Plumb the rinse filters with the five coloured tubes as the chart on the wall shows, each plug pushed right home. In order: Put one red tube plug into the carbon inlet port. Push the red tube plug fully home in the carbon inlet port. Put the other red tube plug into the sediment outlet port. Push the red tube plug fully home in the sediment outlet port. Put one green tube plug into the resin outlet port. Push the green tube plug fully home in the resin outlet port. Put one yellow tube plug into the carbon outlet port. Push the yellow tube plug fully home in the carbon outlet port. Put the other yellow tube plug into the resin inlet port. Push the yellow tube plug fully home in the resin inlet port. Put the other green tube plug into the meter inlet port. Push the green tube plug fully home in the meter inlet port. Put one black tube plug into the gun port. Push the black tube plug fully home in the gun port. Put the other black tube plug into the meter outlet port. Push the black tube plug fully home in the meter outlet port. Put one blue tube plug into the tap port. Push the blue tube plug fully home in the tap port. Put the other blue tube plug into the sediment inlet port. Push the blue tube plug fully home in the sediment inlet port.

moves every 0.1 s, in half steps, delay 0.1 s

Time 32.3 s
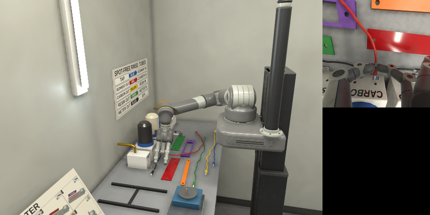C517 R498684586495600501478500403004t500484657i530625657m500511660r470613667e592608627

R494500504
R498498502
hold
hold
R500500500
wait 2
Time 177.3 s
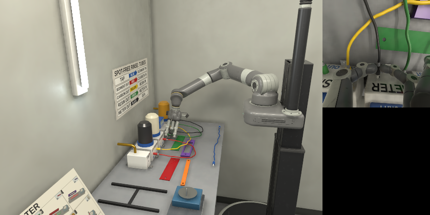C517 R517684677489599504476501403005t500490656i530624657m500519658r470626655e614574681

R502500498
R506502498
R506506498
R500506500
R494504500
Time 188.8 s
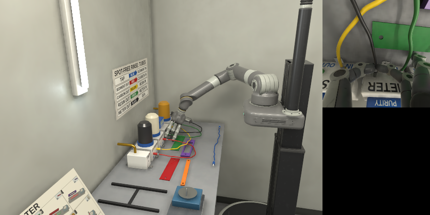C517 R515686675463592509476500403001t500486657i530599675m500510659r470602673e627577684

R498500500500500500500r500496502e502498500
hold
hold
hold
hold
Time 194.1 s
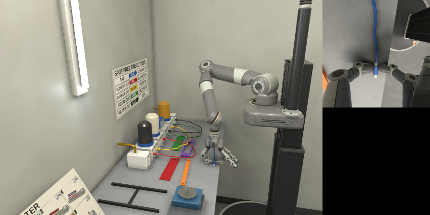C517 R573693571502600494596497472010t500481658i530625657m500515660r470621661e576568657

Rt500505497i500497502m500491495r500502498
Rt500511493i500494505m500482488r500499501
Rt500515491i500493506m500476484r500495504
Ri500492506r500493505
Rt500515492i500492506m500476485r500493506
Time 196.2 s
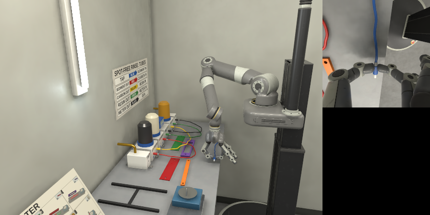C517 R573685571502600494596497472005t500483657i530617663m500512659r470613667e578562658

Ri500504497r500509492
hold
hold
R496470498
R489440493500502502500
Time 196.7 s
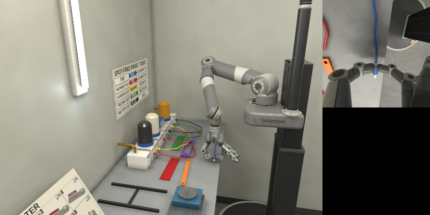C517 R573685571502600494596497472005t500483657i530627655m500512659r470623658e578562658

R472422474498510502500e510460495
R453418449496520502500e495474484
R435428430496526502500e472486466
R424438417496530504500e455498451
R418444411496532504500e448502443
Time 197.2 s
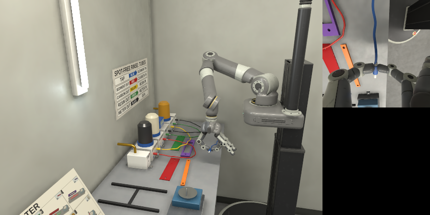C517 R563666562498600492592498460005t500484657i530626656m500512659r470624657e577553654

R416446411494532506500e450500439
R416446411494532506500e452496435
R414448413494532506500e455494431
R407458426496538504500e459500433
R402472448496546502500e466506442
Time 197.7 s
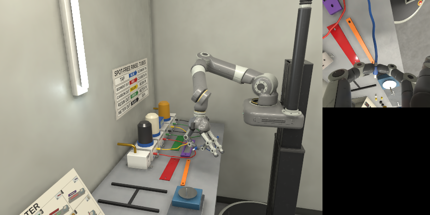C517 R540650537491599490575500434005t500484657i530626656m500512659r470624657e564552637

R407500492498552500500e480514469
R418528533500556500500e492524497
R426548565500558498500e499534516
R429558583502556494500e502538526
R434562589502556494500e502540526
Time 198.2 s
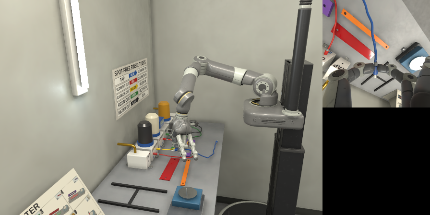C517 R517651535488599494538499408005t500484657i530626656m500512659r470625657e558557630

R437562584502554494500e501542522
R439570580502550494500e499550514
R439580572502544496500e494556504
R449584547502526498500e490558495
R462580525502510500500e487552485
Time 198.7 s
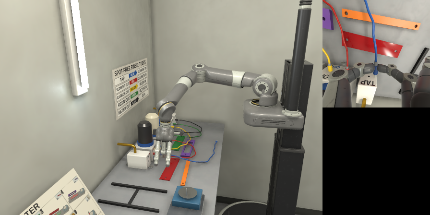C517 R497672560495600501484500401005t500484657i530626656m500512659r470625657e558571634

R471556512e491534485
R474530508e495520490
R484510505e498510496
R494502502
hold
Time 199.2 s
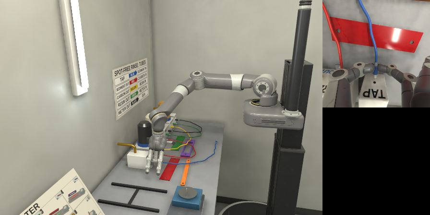C517 R489685564495600502479501402005t500484657i530626656m500512659r470624657e555580631

hold
hold
R498498500
R496498500
R492498503
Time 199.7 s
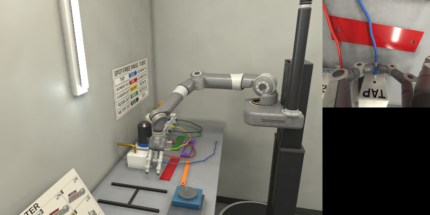C517 R488685564495600502479501402005t500484657i530626656m500512659r470624657e555580631

R490498503
R490498503
R492498503
R490500503
R490500505
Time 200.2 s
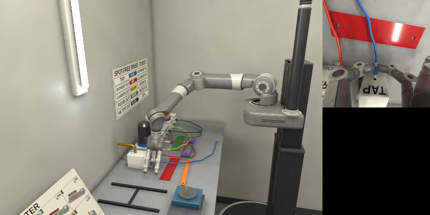C517 R486684565495600502479501402005t500484657i530626656m500512659r470624657e555580630

R490500505
R490498503500500504500
R490498503500500506500
R490498503503500508500
R488498501503500510500
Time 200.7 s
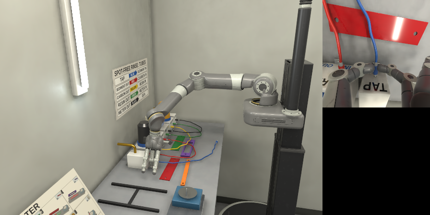C517 R483684566492600502479500402005t500484657i530626656m500512659r470624657e555580629

R490498501503500508500
hold
hold
Rt500511494m500481489r500501499
Rt500504498m500493497
Rt500499500m500501500r500499500
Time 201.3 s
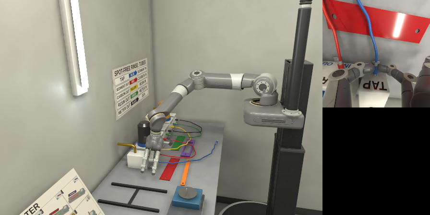C517 R482685566488599503479501402005t500484657i530626656m500512659r470625657e555579629

Rt500498500m500502500r500499501
Rt500497500m500503499
Rt500495500m500503499
Rm500503500
Rt500498500m500503500
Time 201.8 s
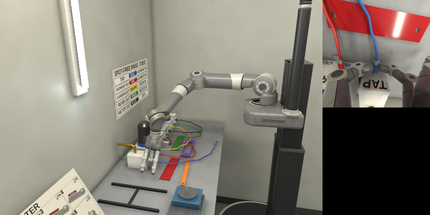C517 R482684566488599504479501402010t500481657i530626656m500515660r470624657e555579629

Ri500499501
Rt500500501m500502501
R502500500500500502500
R510504499503502516500e509498519
R518510497506502530500e512494523
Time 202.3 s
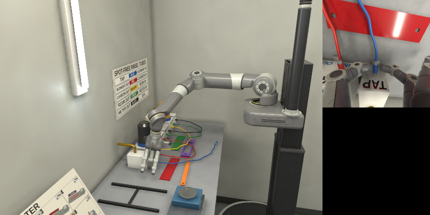C517 R482684566486599504479501402017t500478658i530625656m500519660r470624657e555579630

R524510492508502536500r500501500e509490517
R522508493508502534500
R512504493503502520500
hold
R500500500
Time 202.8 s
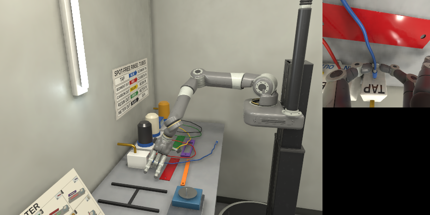C517 R486686565462592510476501403017t500478658i530625657m500519660r470624658e557577634

Rr500502498
Rt500505500m500495500r500502498
hold
Rt500505500m500495500r500502498
Rt500504500m500495500
Rt500504500m500495500
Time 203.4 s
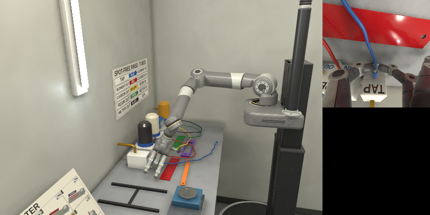C517 R486686565462592510477501403009t500482658i530625657m500514660r470623659e557577634

Rt500498500m500495500
Rm500494499
Rt500498499m500494499
Rm500494499
Rt500505498i500499501m500495497r500502498
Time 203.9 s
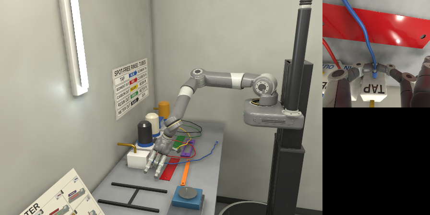C517 R486686564462592510477501403004t500481658i530625657m500509661r470622659e557577634

R498498500t500510496i500495504m500489493r500498501
R496496500t500511495i500491508m500487491r500494505
R492496501r500492506
R488498501t500511494i500492506m500485490r500494505
R486498503t500512494i500491506m500482489r500496503
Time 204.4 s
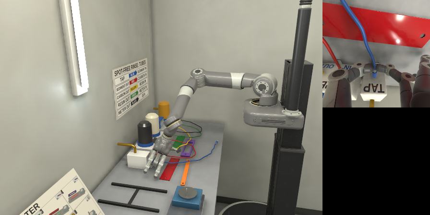C517 R485686564463592510476501403001t500483658i530618663m500508660r470614666e557577633

R484498505t500514493i500493505m500480487r500498501
R482498505t500515492m500478485
R482498505t500516491m500475483
R482500505t500517490m500475482r500496502
R482498505i500502498r500495503
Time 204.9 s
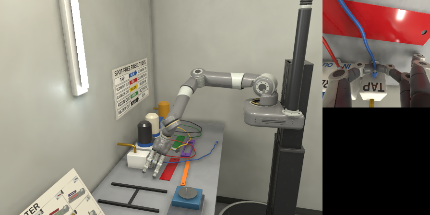C517 R484686565463592510476501403001t500484657i530606672m500508660r470608670e557577633

R482498505t500516491r500494503
R478498505r500495503
R476498508r500496502
R475496510r500496502
R473496510
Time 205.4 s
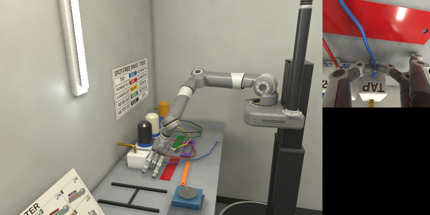C517 R483686565463592510476501403000t500484656i530602674m500508659r470601674e556577632

R498502500500500500500
Rr500498501
hold
Rr500498501
hold
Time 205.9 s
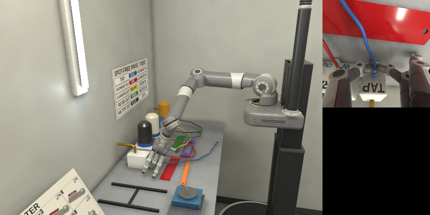C517 R483686565463592510476501403000t500484657i530602674m500508659r470597676e556577632

hold
R498500502i500504497m500475483
R502496500t500511494i500514490m500483488r500507496
R510474499500500498500t500502499i500518487m500498497r500519488
R522448497498500494500t500496501m500509501r500521487e509466511
R544418497495504482500t500495500m500511500r500518487e518452523
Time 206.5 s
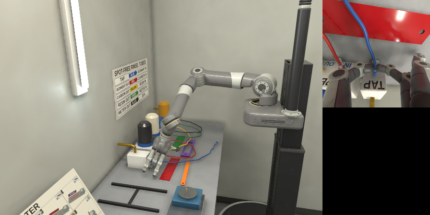C517 R485683565464593510476501403003t500484658i530610669m500510660r470608669e557575633

R565406508490514475500t500495501i500507495r500512490e526444532
R584438535489532481500i500506495m500505501e539458552
R600478562491546489500m500501500e551478569
R605498573491554493500i500507494e557492574
R603502575492558497500e563498574
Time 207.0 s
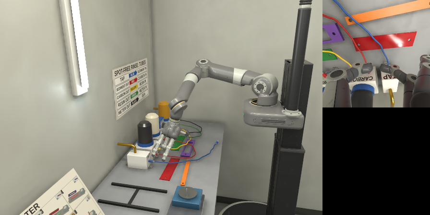C517 R506667573479597508451497413016t500479658i530619662m500519660r470624657e566564645

R601504578494558496500i500504496e569502574
R599504578494556496500e575504569
R597502576494556496500i500501499e581504567
R599500574494558496500i500503497e588506564
R599502574494558496500i500503497e596508562
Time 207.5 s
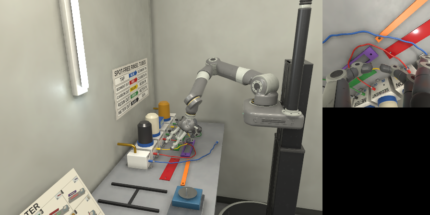C517 R531668592485598510416492446017t500479658i530620661m500519660r470624657e587564666

R599504574494556496500i500505496e606510557
R597502576494556496500i500503497e618510552
R597502576494556496500e629508546
R591502578494556496500i500504496e639506535
R585504581494556496500e644506523
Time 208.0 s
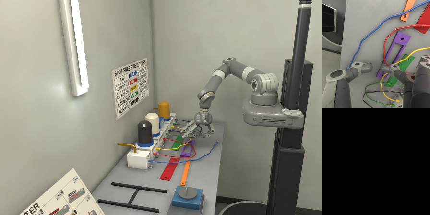C517 R560668615493599509400492504017t500479658i530620661m500519660r470624657e619566682

R582512585496552498500i500505496e649508512
R582524583496548498500i500505496e644510499
R576538563496534498500e618514490
R567546538498518498500i500501499e581516489
R545542515500508498500i500501499e542514493
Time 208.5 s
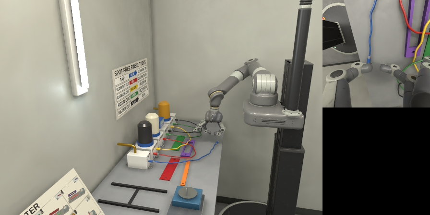C517 R583675636497600506411494545017t500479658i530624658m500519660r470624657e659570683

R526530502e516512497
R512516499
R506506500
hold
hold
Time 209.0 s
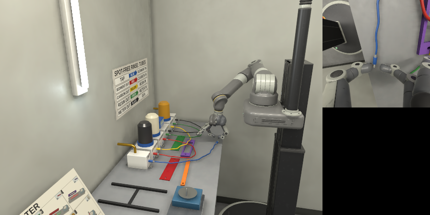C517 R588681637498600506412495547017t500479658i530623658m500519660r470624657e666572682

hold
hold
R500520500500506500500t500497500m500504500
R500542500500508500500
R498548500500506500500t500497500
R498542498
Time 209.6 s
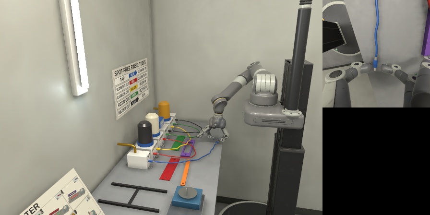C517 R588687637498600506413495550022t500477658i530623658m500522660r470624657e665576683

R498530498e494528502
R500518498
R500508500
hold
R500502502
hold
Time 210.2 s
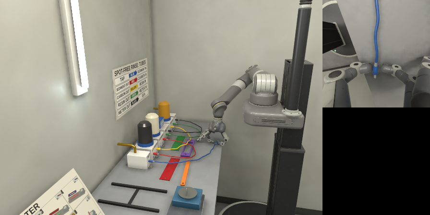C517 R588693637498600506414495550023t500476657i530623658m500523660r470624657e663582683

Rt500499501
R500502500
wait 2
Rt500503501m500496500
Rt500504501m500495500
Rm500495500
Rt500504500m500495500
Rm500495500
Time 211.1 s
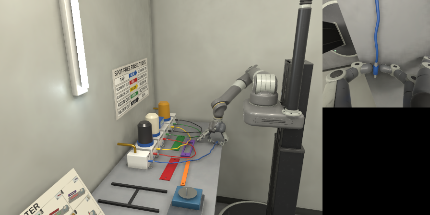C517 R588693637498600506414495551016t500479657i530623658m500519660r470624657e663581683

Rt500503500m500495500
Rt500503500m500495500
Rt500501499i500501499m500496498r500500501
Rt500507496i500498501m500487492r500497503
Rt500512492i500495504m500478485r500493506
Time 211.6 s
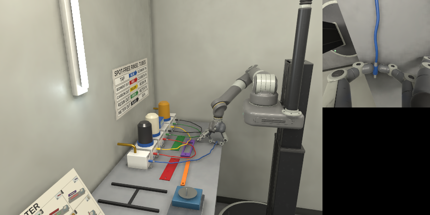C517 R588693637498600506414495551009t500481657i530623659m500514660r470625657e663582683

Rt500514492i500492506m500477484r500493506
Rt500516492i500494505m500476485r500492506
R500498500i500495504r500492506
R502488500i500496503r500492506
R502478500i500495503r500492505
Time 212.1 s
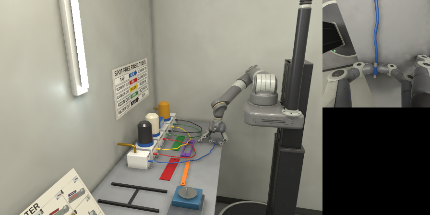C517 R588693637497600507414494551005t500483657i530613667m500512659r470615665e663582683

R500466500r500492505
R500462498r500492505
R500476498i500495503r500492505
R500492500i500494504r500493504
hold
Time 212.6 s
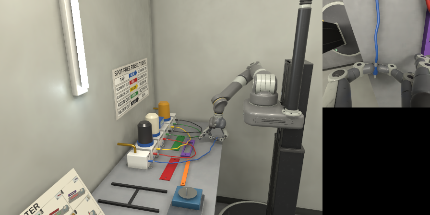C517 R588685637498600507414495550005t500483657i530607670m500512659r470603673e664576683

hold
Ri500510493r500514492
Ri500512492r500515491
Ri500512492r500515490
Ri500512490r500510493
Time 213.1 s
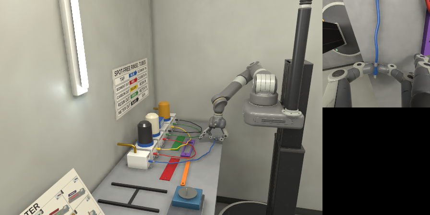C517 R588685637498600506414495550005t500483657i530610669m500512659r470609669e664576683

Ri500509492r500511491
Rr500509493
Ri500506495
hold
hold
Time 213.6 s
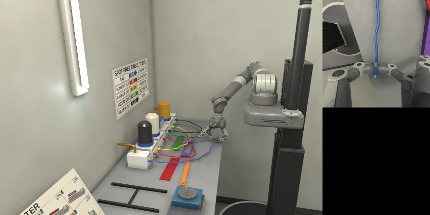C517 R588685637498600506414495550005t500483657i530618663m500512659r470623659e664576683

R490472507e504488498
R477444512502496500500e496468498
R460424503502482498500e468446500
R445414488502464498500e442436500
R440426472504452498500e426442501
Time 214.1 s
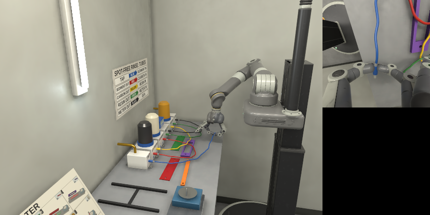C517 R583674638498600507411495545005t500483657i530623658m500512659r470624657e662569683

R443446462506446496500e414452500
R443456462506444496500e413458494
R438458466504444496500e419458489
R434460472504444498500e425462487
R430464477504444498500e429468485
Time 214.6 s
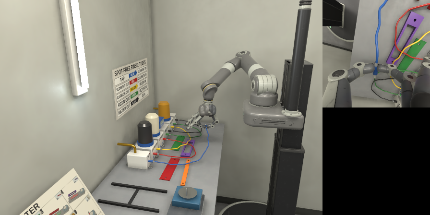C517 R567658628497599511400497496005t500484657i530623658m500512659r470625657e639555682

R426478479502444496500e431478485
R423492481500444496500e433490484
R421508487500444498500e435502486
R423522489498444498500e437514488
R421534491496444498500e437524488
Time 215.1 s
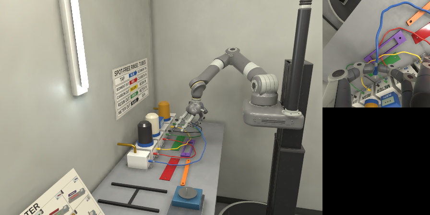C517 R546654623495599510417501444005t500484657i530623658m500512659r470625657e619550677

R417540493496444498500e437530486
R418542495496444498500e437534484
R416544500498444498500e437536482
R416556500498448498500e434544478
R418570497496454498500e434554476
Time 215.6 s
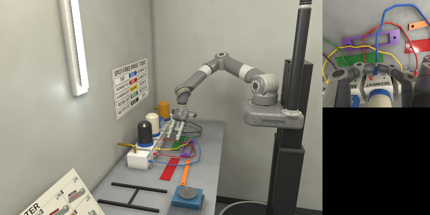C517 R524665621495600504458501409005t500484657i530623658m500512659r470625657e601558673

R436578500498470500500e449558481
R458576507500488502500e463556486
R470552508e479540491
R474524508
R484510507
